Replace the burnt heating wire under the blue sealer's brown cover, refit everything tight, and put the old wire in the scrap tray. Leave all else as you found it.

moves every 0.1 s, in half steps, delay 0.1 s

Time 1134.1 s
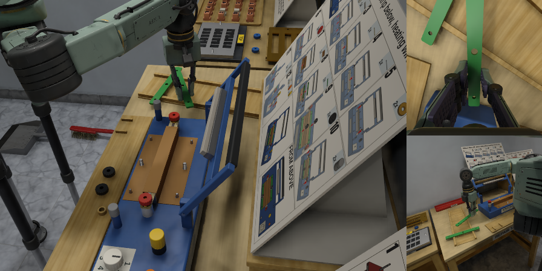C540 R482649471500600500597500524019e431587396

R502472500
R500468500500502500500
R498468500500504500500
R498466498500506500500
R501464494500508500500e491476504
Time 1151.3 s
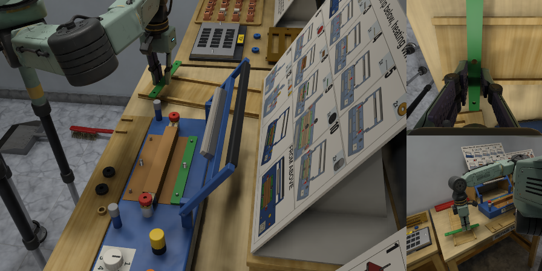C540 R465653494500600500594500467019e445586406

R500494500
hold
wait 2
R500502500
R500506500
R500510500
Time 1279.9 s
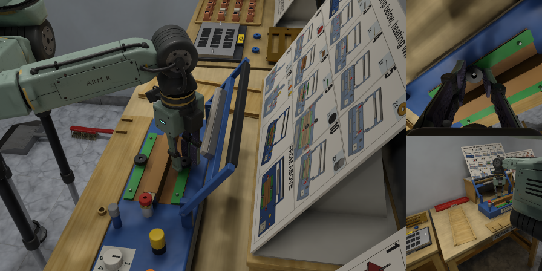C540 R484645401500600501425501434026e396594383

R500500500500588500500e497480505
R500500500500582500500
R500502500500576500500
R500502500500568500500e499480506
R500502500500540500500
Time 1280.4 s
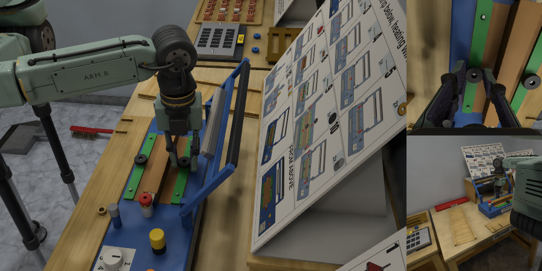C540 R484645401501600500400501507026e395589385

hold
hold
hold
R500502500500500500515
R500502500500500500507
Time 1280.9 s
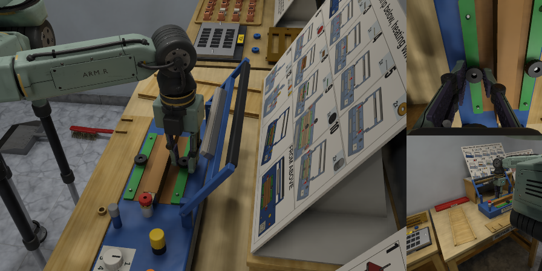C540 R484645401501600500403501525026e395587385

hold
hold
R500500502500484500500
R498500500500456500500
R498498500500432500500
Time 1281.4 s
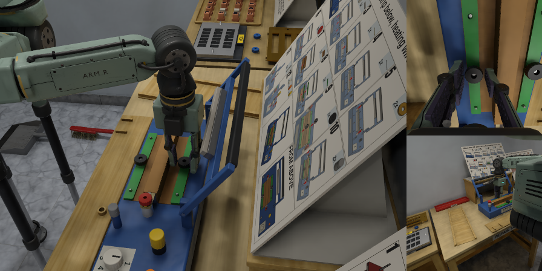C540 R484645401501600500401501516033e395588385

R500498500500422502500e503514497
R500500500500418502500
R500498500500412500500e505516497
R502498500500412500500
R500500500500410500500e505516497
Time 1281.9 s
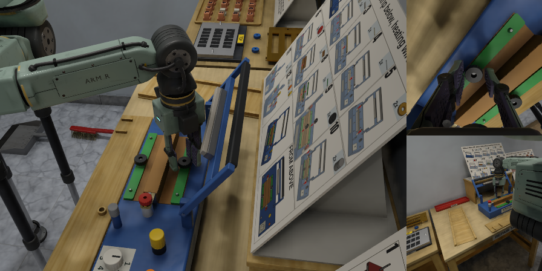C540 R484645401500600501418501443033e396593384

R500500500500410500500
R500500500500416500500
R500500502500418500500e505512497
R502502500500424500500
R500500500500446500500
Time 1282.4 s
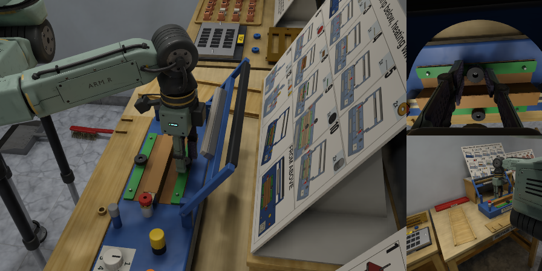C540 R484645402500600501485501401033e397597383

R500500500500474500500
hold
hold
R500500500500500500490
hold
hold
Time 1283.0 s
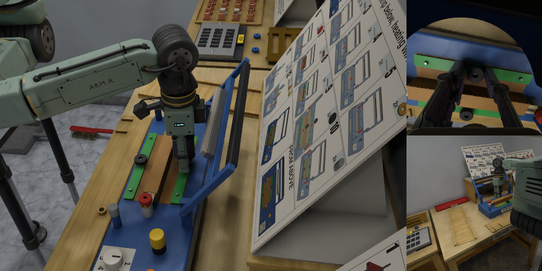C540 R484645401500600501503501400033e397599383

hold
hold
hold
R499500504500500500496
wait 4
R501500504500530500500e500492502
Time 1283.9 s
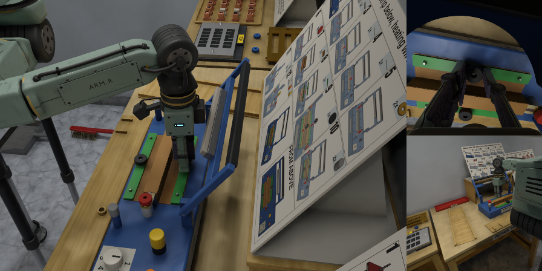C540 R484645401500600500503500400026e397599383

R501500504500560500500
R500500502502576500500e497486503
R500500502502582500500
R500500502500586500500e495482503
R500500502500588500500
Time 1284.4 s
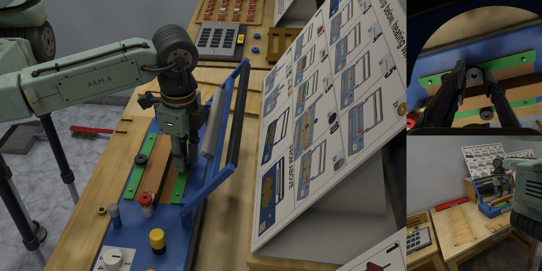C540 R484645401500600500452500412026e397596383

R500500502500590500500e495480503
R500500502500590500500
R500500502500586500500e495480503
R500500502500584500500
R500498502500578500500e497480505
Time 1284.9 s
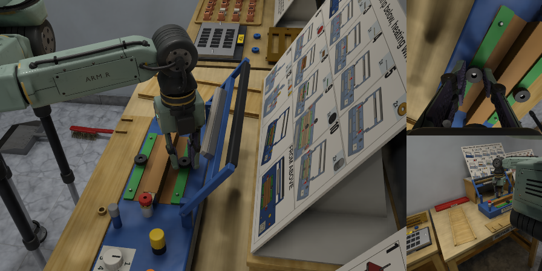C540 R484645401500600500403500476026e396591384

R500498502500568500500
R500498502500540500500
R500498502500514500500
hold
hold
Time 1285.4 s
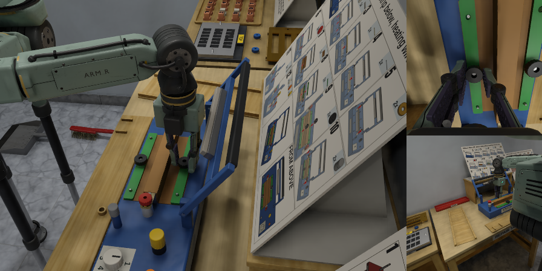C540 R484645401500600500403500525026e395588385

R500498502500500498515
R500498502500500498507
hold
R500500500
R500502500500484500500
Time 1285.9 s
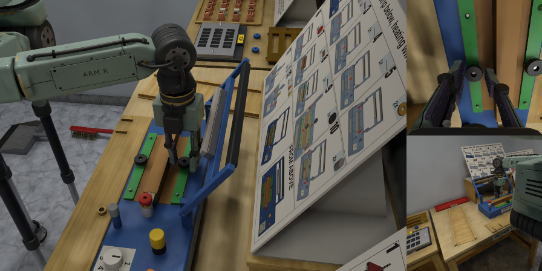C540 R484645402501600500403501525033e395588385

R500502500500456500500e502506498
R500500500500432500500
R498500500500422502500
R498502500500416500500e503520495
R498502498500414500500
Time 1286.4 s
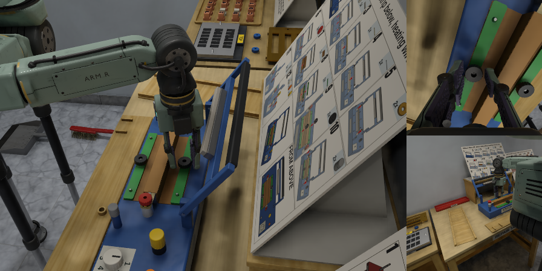C540 R484645402500600500404500473033e396591384

R500502498500410500500
R502502500500412500500e505516497
R502500500500414500500
R500498500498414500500
R500502500500420500500e502512498
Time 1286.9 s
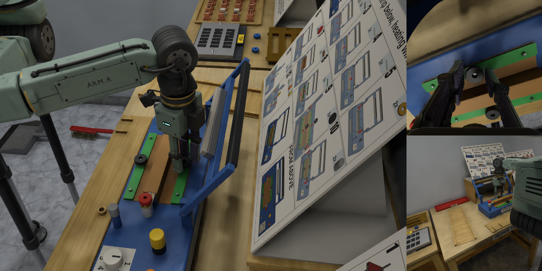C540 R484645401500600501455501410033e396596383

R500502500500424500500
R500500500500444500500
R500500502500474500500
hold
hold
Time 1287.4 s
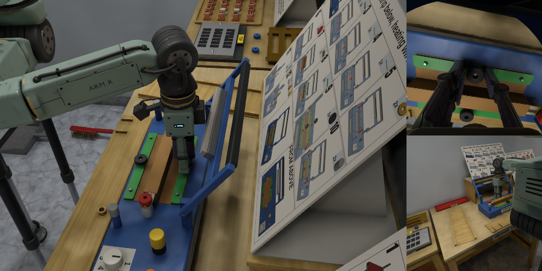C540 R484645402500600501503501400033e397599383

hold
R498500498500500500490
hold
R500500500
hold
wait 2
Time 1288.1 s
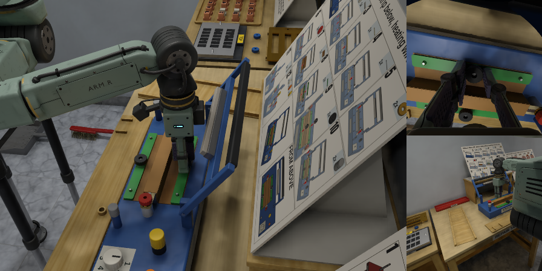C540 R484645401500600501502501400026e397599383

R502500502500500500496
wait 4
R502500502500528500500
R502500502500560500500e500486502
R501500504500574500500
R501500504500580500500e497484503
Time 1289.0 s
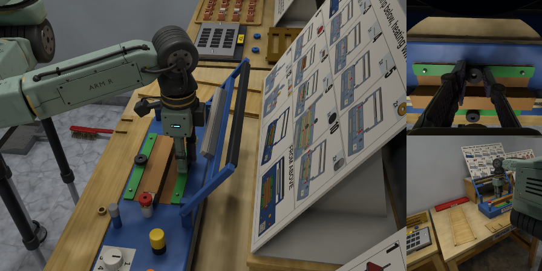C540 R484645401500600500480500402026e397598383

R501500504502586500500
R502500502502588498500e495482503
R502500502500590498500
R501500504500590500500
R501500504500586500500e497480503
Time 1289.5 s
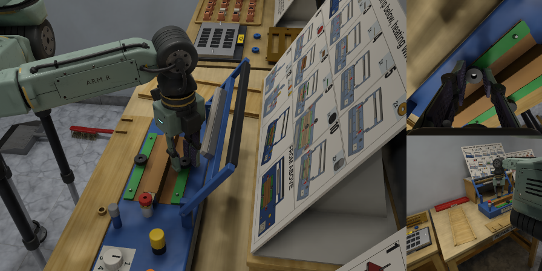C540 R484645401500600500416500446026e396593384

R499500504500582500500
R499500504500578500500
R499500504500568500500e497482505
R499500504502540498500
hold
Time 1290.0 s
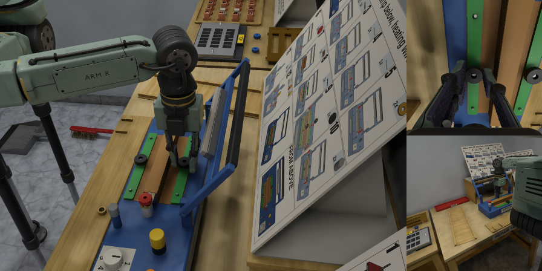C540 R484645401500600500402500518026e395588385

R499500504500502500500
hold
hold
R500500500500500500500
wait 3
R500500500500500500514
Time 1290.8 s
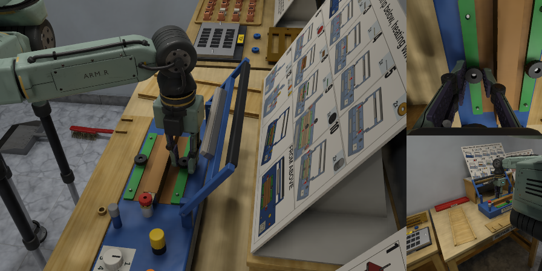C540 R484645401501600500403501524026e395588385

R500500500500500500508
hold
hold
R500500500500498500500
R500500502500476500500
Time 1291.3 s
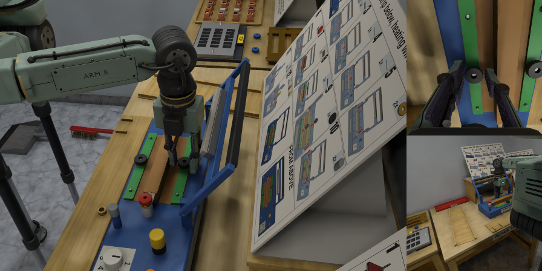C540 R484645401501600500403501524034e395588385

R500498502500448500500
R500498502500428500500e503516497
R500500500500418500500
R500500500500416500500e505516497
R500500498500414502500
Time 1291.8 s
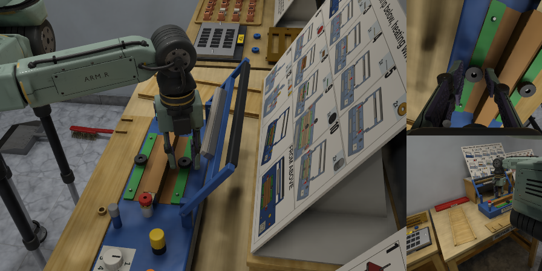C540 R484645402501600500403501474034e395592384

R502498498500412500500
R502498500500410500500e505516497
R500498500500414500500
R500498500500416500500e504512499
R500500500500420500500
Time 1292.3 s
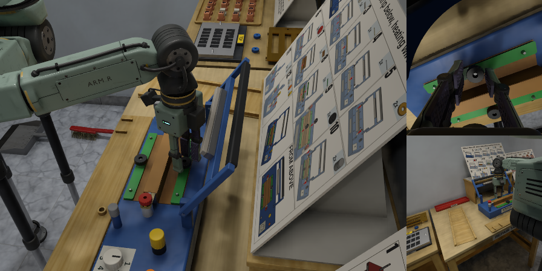C540 R484645402500600501453501412034e397596383

R500500500500430500500
R500500500500456500500
hold
R500500500500496500500
Re500492500
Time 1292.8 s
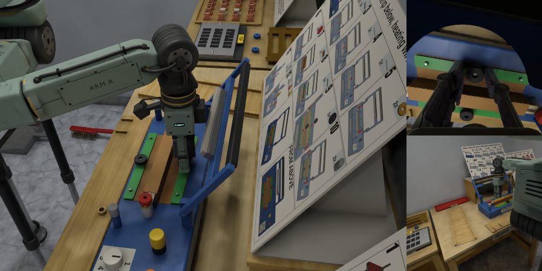C540 R485645401500600501503501400034e398600383

hold
hold
R500502500500502500489
hold
hold
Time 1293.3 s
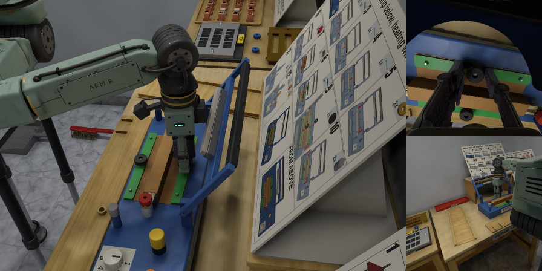C540 R485645401500600501503501400032e397599383

hold
hold
hold
R499500506500528500500
R499500506500558500500
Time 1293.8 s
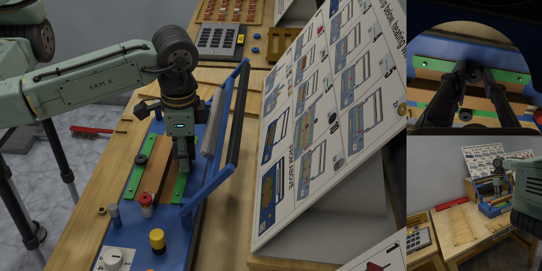C540 R485645401500600500499500400026e397599383

R499500506500574500500e497484503
R499500506502580500500
R499500506502586500500e497482503
R498500508502590500500
R498500508502592500500e497480503
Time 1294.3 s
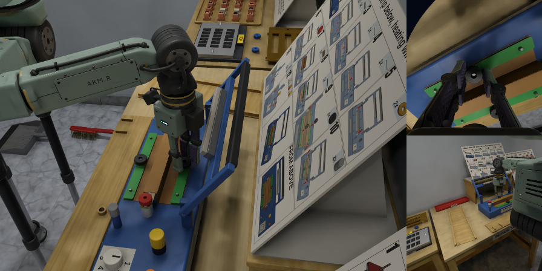C540 R484645401500600500433500426026e396595383

R498500508502590500500
R499500506502588500500
R501500506502584500500e497480503
R501500506502576500500
R501500506502566500500
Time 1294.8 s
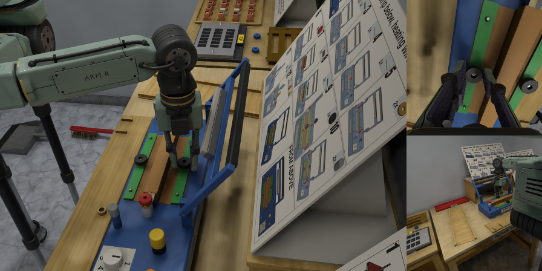C540 R484645401500600500400500499026e396590384

R501500506502540500500
hold
hold
R500500500500500500500
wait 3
R500500502500500500514
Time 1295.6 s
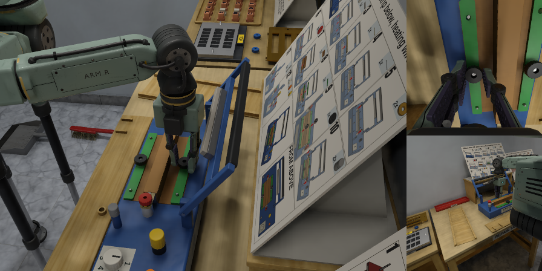C540 R484645401500600500403500523026e395589385

R500500500500500500507
R500500500
hold
R500500500500498500500
R502500502502476500500
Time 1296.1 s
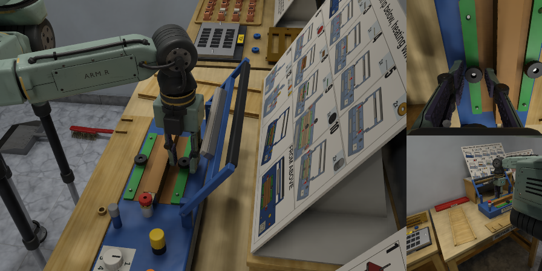C540 R484645401500600500403500523033e395589385

R501500506502450500500
R501500504500430498500e501514496
R500500502500422500500
R498500500500418500500
R500500500500414500500e503518497
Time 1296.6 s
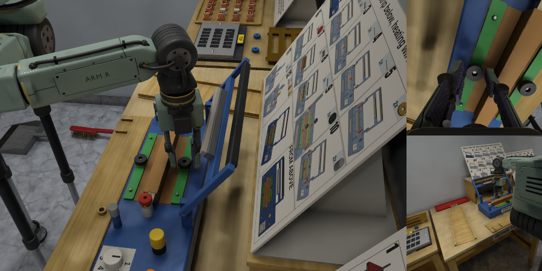C540 R484645402500600501403500475033e396592384

R500502500500412500500
R502502500500410500500e504514499
R502502500500412500500
R500500500500418500500
R500500500500422500500e502510498
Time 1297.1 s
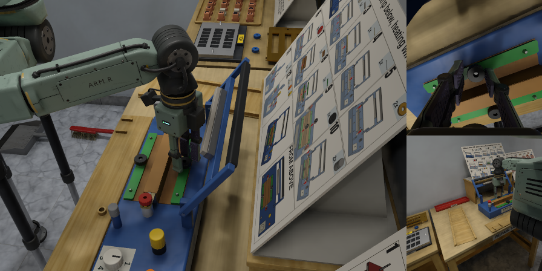C540 R484645402500600501453501412033e397597383

R500500500500428500500
R500500500500452500500
hold
hold
R500500500500500500490
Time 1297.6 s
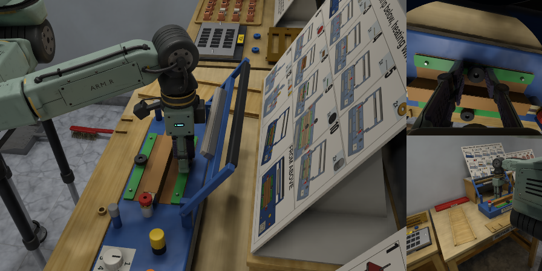C540 R484645402499600501502501400033e398600383

hold
hold
hold
hold
R501498506
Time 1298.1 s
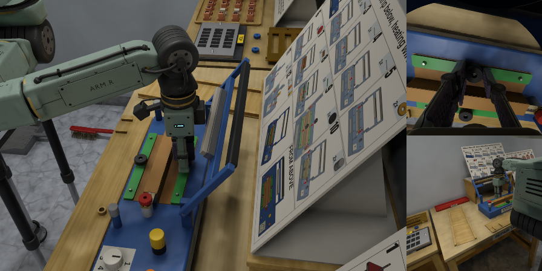C540 R484645401499600500502500400026e397600383

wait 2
R501498506500530498500
R501500506500560498500e498488502
R503500507502574500500
R503500507502580500500
R503500507502586498500e498484502
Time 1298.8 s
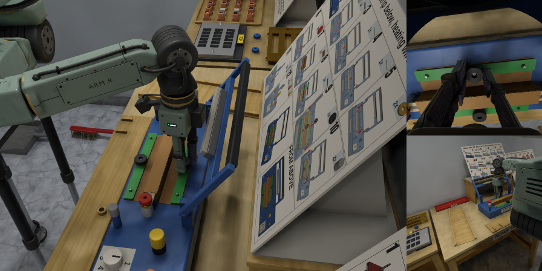C540 R484645401500600500466500406026e397598383

R503500505500590498500
R503500505500590498500e495482503
R501500504502590498500
R501502504502588498500e495482503
R501502504502584498500
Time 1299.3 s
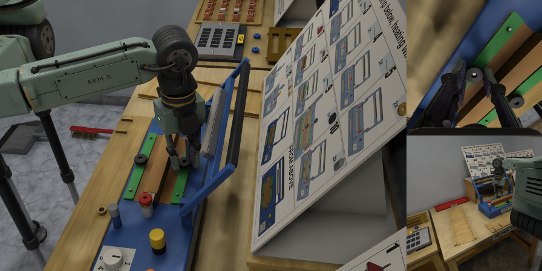C540 R484645401500600500408500461026e396594384

R501502504500578500500
R501502504500568500500e499484506
R501502504500542500500
hold
hold
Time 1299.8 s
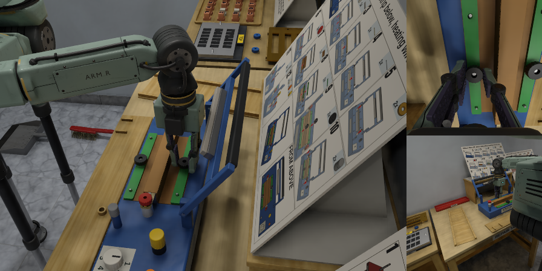C540 R485645401500600499403500523026e396589385

hold
R500500500500500500500
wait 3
R500500500500500500514
R500500500500500500507
hold
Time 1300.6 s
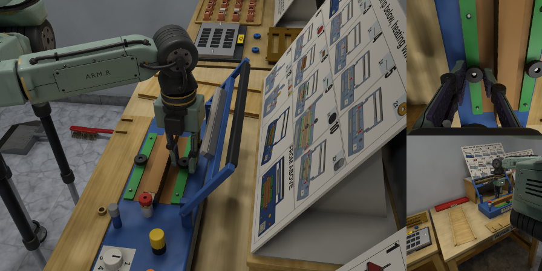C540 R485645401500600499403500524029e396589385

hold
R500500502502490500500
R500500502502464498500
R500500502500438498500
R500500502500424500500e503514497
